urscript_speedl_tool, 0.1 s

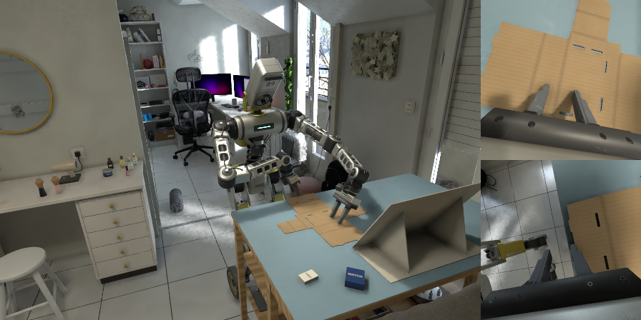R 242 701 1365, 31 94 14, 32 3 -95, 37. L 373 706 1111, -46 87 -16, -32 0 95, 44. Base. Camera 724, -2 35 94, 100 6 0

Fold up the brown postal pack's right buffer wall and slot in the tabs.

speedl(in_tool([0.029, 0.039, -0.090, 0.00, 0.00, 0.00]), a=5) # right
rq_move(167) # right
speedl(in_tool([0.000, 0.000, 0.000, 0.00, 0.00, 0.00]), a=5) # left
rq_move(152) # left
set_base([0.000, 0.000, 0.00])
